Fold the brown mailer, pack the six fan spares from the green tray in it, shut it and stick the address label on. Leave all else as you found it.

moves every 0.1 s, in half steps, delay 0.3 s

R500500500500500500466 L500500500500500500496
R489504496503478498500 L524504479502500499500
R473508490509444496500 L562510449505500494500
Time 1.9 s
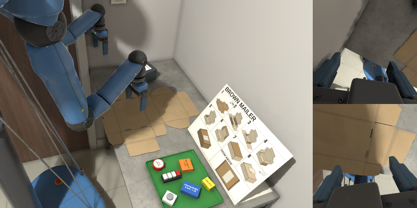C542 R494691469500600500565500424094e447657409 L436691580500600500565500424094e392647515

R465512486512424493500 L585514426507502492500
R462514483513420490500 L590514420507502492500
R462514483510420487500 L591514422508502491500
R463512488509420486500 L591516424507502490500
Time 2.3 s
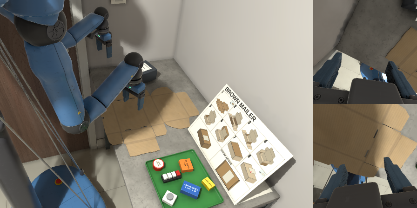C542 R489693468502600506588501452061e442658402 L447693571503600503565500424090e394648509

R462514489508420484500 L589516426506502491500
R462514489508420481500 L590516427506500491500
R463512488508420481500 L590514427506500491500
R464512485509422478500 L591514424506502491500
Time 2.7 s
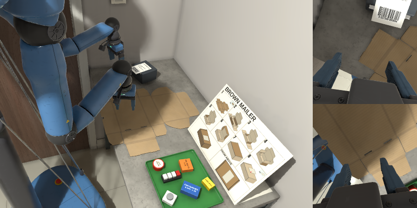C542 R481696464506598516599492512060e434658390 L467697553509599508564500423090e398649501

R473510488505442484500 L590514423507502490500
R488504494501474492500 L591514424508502491500
L566510445505502494500
R501500502 L529504478
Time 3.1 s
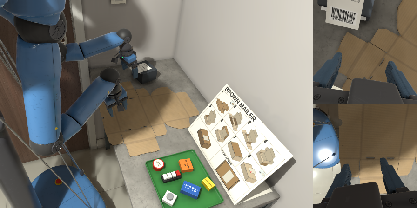C542 R473698462509596526576477561060e428656379 L487700537516598513564500423090e406648496

hold
hold
hold
hold
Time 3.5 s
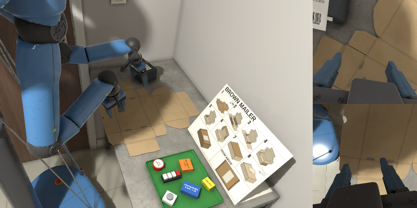C542 R473699462509596526574476563060e427656378 L496702529518597516563501422090e410646493

hold
hold
hold
hold
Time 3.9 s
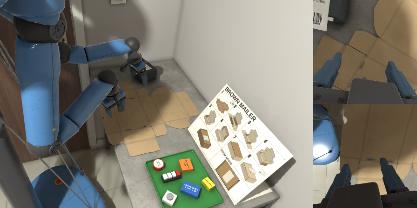C542 R473698462510596526574476562060e427656378 L496702529519597515563500422090e410646493

hold
B498503495
B493510482
R499498498 B487519466
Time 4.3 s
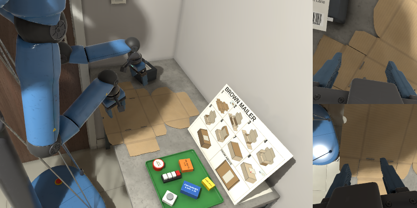C542 R473698462510596526574476562060e427656378 L496702530519597515563500422090e410646493

B482527452
B478533442
B476536436
B476536436
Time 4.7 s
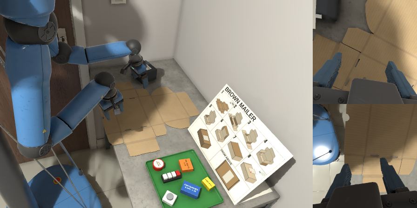C542 R468699455511596525580476555060e414656377 L498702521520597514555500416090e408646493

B479532441
B483526451
B488519465
B493510482
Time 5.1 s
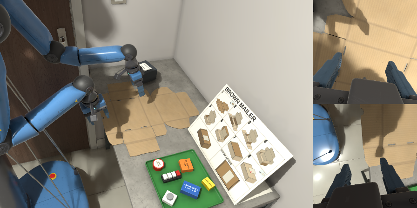C542 R453698445517596522589476538060e387656379 L495701504523597509538500408090e403646494

hold
hold
hold
hold
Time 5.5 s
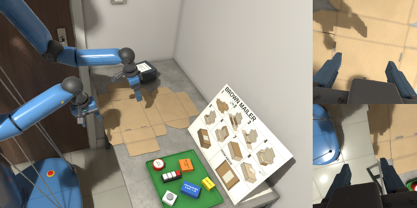C542 R449698443518596521591476532060e377656381 L494701499523597508532500405090e401646494

hold
L498504503
L501536503
L503570502
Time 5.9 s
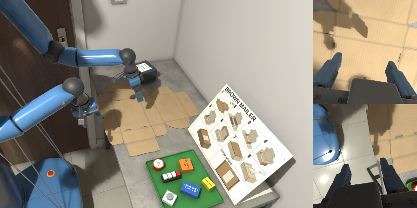C542 R449698442518596521591476532060e378656381 L495702498523597508532500405090e401646494

L502584504
L504584505
L502574504498498499500
L499560502
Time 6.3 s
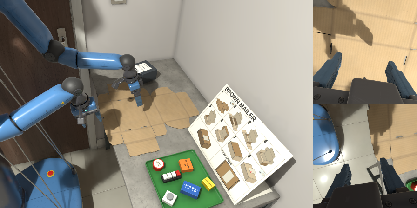C542 R449698443518596521591476533060e378656381 L495715499523597508532500405090e403645495

L499540502
L496524500
L483514494
L464514486
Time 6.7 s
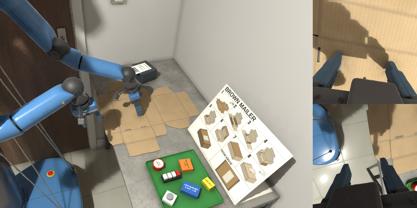C542 R449698443518596521591476533060e378656381 L495728500523597508533500406090e407642495

L448514481
L437514479
L435514480
L435514480
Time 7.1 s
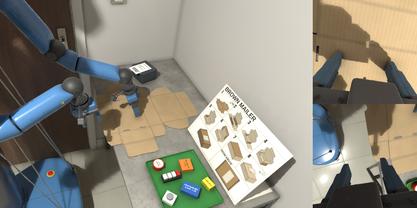C542 R449698443518596521591476533060e378656381 L490728497524597508533500405090e400647494

L441514481
L449514484
L466514490
hold
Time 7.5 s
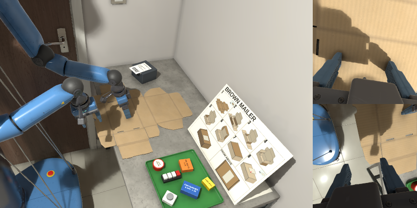C542 R449698442518596521591476533060e378656381 L479728493524597508532500405090e387653493

L488514500
hold
hold
R500542526503500492500
R499584554505498484500
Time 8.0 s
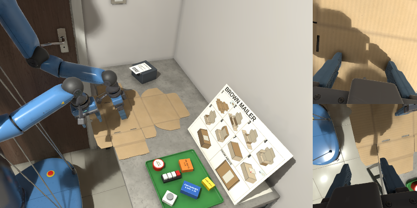C542 R449698442518596521591476533060e378656381 L476728492524597508533500405090e384654493

R497596560506498483500 L491514499
R500594552507498485500
R503590533505498492500
R506580516
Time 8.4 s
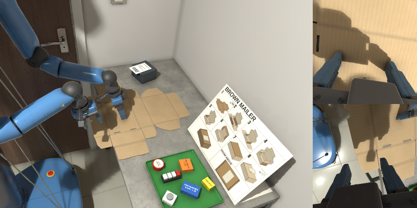C542 R449710450525594523589469533060e380656379 L475728492524597508533500405090e384654493

R513548509
R521516509
R517500506
R513496506
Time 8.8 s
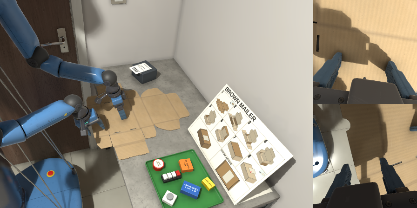C542 R450729456529592526587463532060e384657382 L475728492524597508533500405090e384654493

R509486504
R509472504
R515462507500500500500
R521456509499500502491
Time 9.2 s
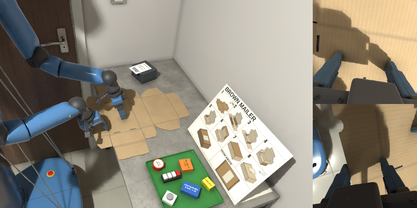C542 R453729457529592526587464532061e385657383 L475728492524597508533500405090e384654493

R529454514498500506500
R535456515496500509475
R541464517496502514500
R541478514495502516460
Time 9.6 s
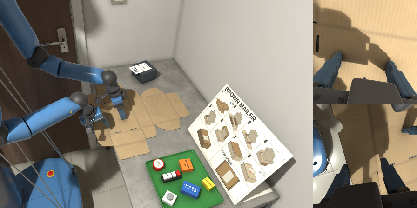C542 R455721457527593524588466533061e386657386 L476728492524597508533500406090e384654493

R523502501496500514471
R502522489497500508470
R493518488
R493508493
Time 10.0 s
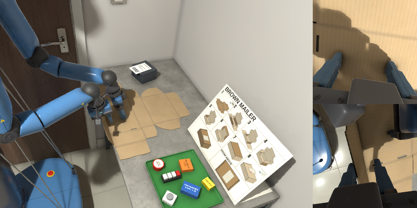C542 R462715460516596521591477534023e394658394 L475728492524597508533500405090e384654493

hold
hold
hold
hold
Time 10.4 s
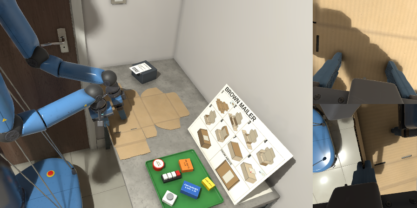C542 R461717458515597521591479535003e393658393 L475728492524597508533500405090e384654493

hold
L507484514498500506466
R496506495 L523460531496500509500
R480506490 L544466554494498513500
R460504484 L551496568494498517500
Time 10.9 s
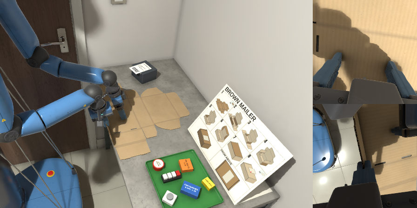C542 R461717458515597521591478535003e393658393 L475727493522597508532500405090e385654493

R453504481498502503500 L554512563495500516500
R454504483 L550516551497500512500
R469504489 L530522531
R486502496 L510528511
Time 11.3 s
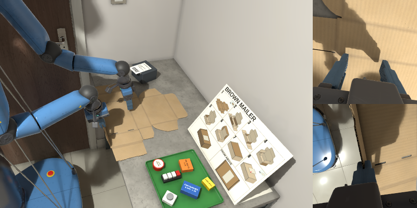C542 R455717456516597521592478533003e388658388 L486725506511599503533499406056e403645498

R497474498500500500500 L499522502
R502438501503500495500 L498508499500500500500
R513418506503500492500
R525414509503500492500
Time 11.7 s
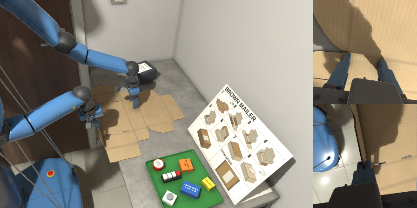C542 R451715454517596521592477533003e385657385 L491729510509600503533500406056e413638501

R539420513504500491500
R549428517505500489500
R554438520505500489500
R555452521505502489500
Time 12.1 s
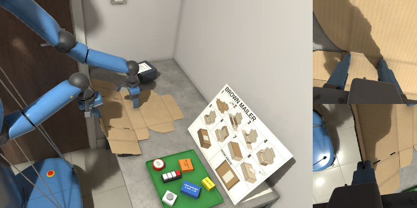C542 R456697456523595523590471532003e387658387 L491728510508600503534500406056e413637501

R540470516504502491500
R516490508
R485518497500502500500
R458542487498502506500 L496508500
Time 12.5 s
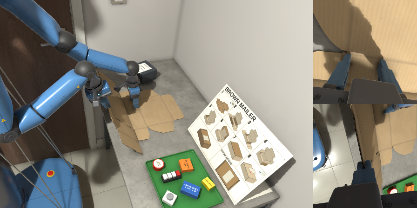C542 R465686459528593525588465532003e393658393 L491728510508600503534500406056e414638501

R453552484497500508500 L489486495
R463552488497500508500 L477460492
R467552488497500508500 L470442488
R469562489497500508500 L448452481
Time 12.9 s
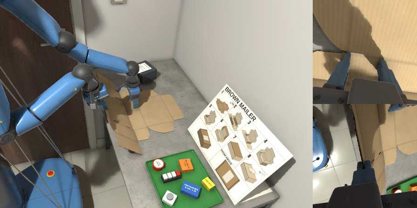C542 R458694457525594524589468532003e388658388 L490727510508600503533500406056e411639501

R473574490496500509500 L423474472
R481576493497500512500 L407502467501500498500
R491570496495500511500 L406524466
R496546500 L420542473
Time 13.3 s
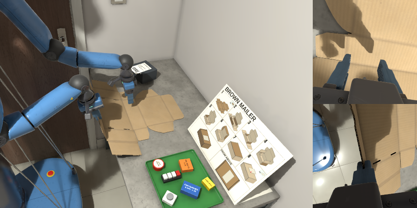C542 R452708455520596522591474532003e385657385 L479718506509600503533500406056e395649498

R498518499 L445552482500500500500
L470550488
L489538495
L500520500
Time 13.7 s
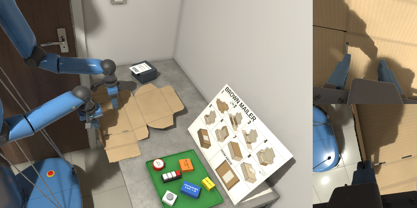C542 R451717454516597520592478533003e386657385 L462726500510599503533500406056e377655496

R500506500500500504500
hold
hold
R504506498500500504521
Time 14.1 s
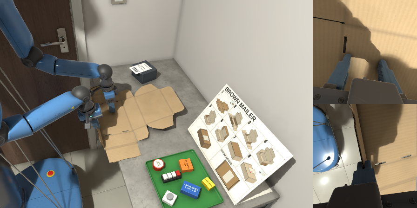C542 R451717454517596520592477533003e386657385 L461729500510599503533500406056e377655495

R510502499500500504527
R525490509
R543476523499500502500
R555480528 L497518501500500500500
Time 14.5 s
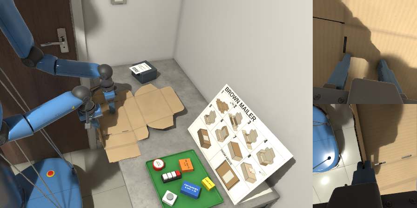C542 R451717454515597520592478533003e386657386 L461729500510599503533500406056e377656495

R556498524
R551512521
R546522517
R538528515
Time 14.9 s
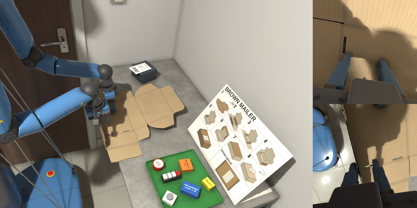C542 R460715458514597520592480533031e393658393 L461729499510599503534500406056e377656495

R528528511
R517518506
R508508503
R489490498
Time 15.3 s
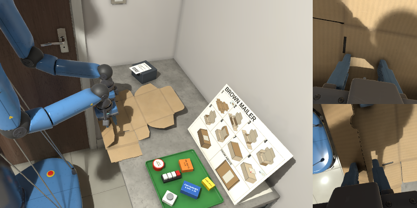C542 R467719461514597519592480533031e399658398 L461729499510599504534500406056e377656495

R470468491501500498510
R456450484502500501500
R446442480499500502540
R428458464491500503540
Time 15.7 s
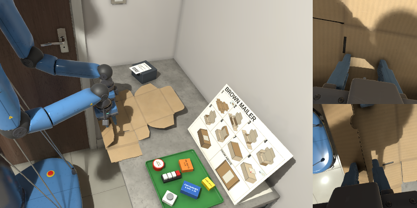C542 R464716460514597519592480533030e396658396 L461729499510599503534500406056e377656495

R412482444484502502540
R408494432481502500536
R418498421483502501500
R452502405489502502500
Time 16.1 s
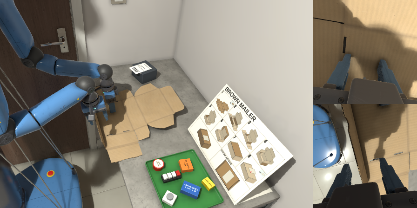C542 R448708452513598514593483533070e386657386 L461729499510599503534500406056e377656495

R486508400
R499506438497500501500
R501502479
hold
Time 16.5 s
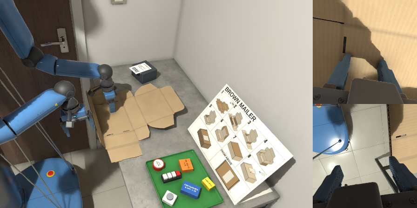C542 R437708432513599506593486533094e372653373 L461729499510599503534500406056e377656495

hold
hold
hold
R505500503
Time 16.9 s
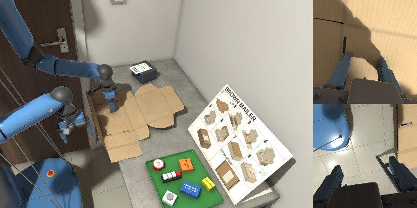C542 R437708429513599505593486533094e370652372 L461729499510599503534500406056e377656495

R507502504
hold
hold
hold
R508546498
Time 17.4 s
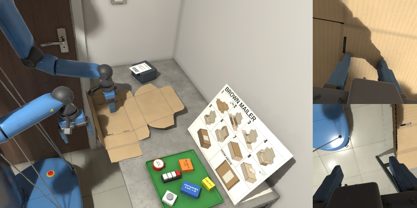C542 R437708429513599505593486533094e371653373 L461729499510599503534500406056e377656495

R520588499500498500500
R539582506500496500500
R557558515
R568530524
R569512533
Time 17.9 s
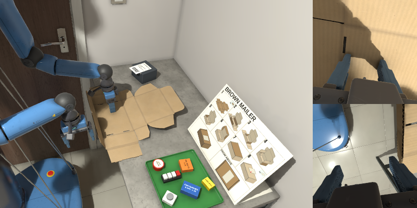C542 R440720429513599505593486534094e373654377 L461729499510599503534500406056e377656495

R558500547
R540498559
R518500571
R497500574
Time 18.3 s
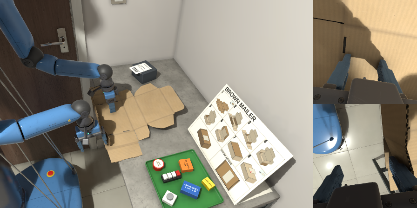C542 R454726435513599505593486535093e384657387 L461729499510599503534500406056e377656495

R477500569
R468500558502500501460
R479500536502500501460
R495498516500498500460
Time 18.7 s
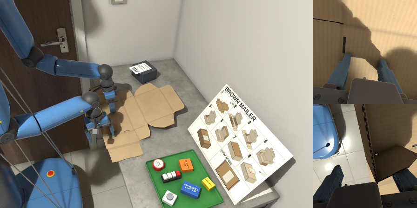C542 R456726450513599504593486535094e392658392 L461729500510599503534500406056e377656495

R505498508501498498500
R507500504501500498460
R505500503501500498460
R504498505501500498460
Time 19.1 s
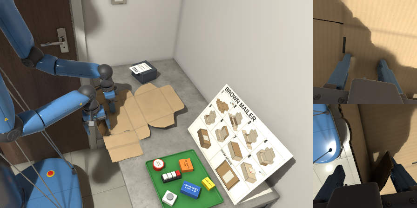C542 R452725457514599505592485535072e393658393 L461729500510599503534500406056e377656495

R504498505501500498460
R504498505501500498460
R502500504500500500462
hold
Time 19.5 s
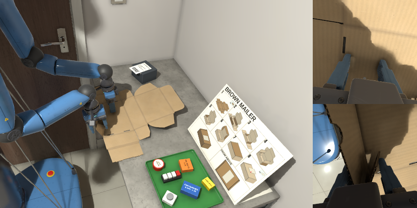C542 R453725458516599506592483535045e393658393 L461729500510599503534500406056e377656495

hold
R498502499499500502516
hold
hold
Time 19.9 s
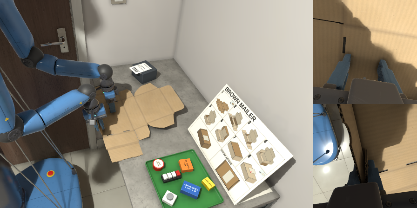C542 R454725458517598507592482535014e393658393 L461729500510599503534500406056e377656495

hold
hold
hold
R503500502500500500497
hold
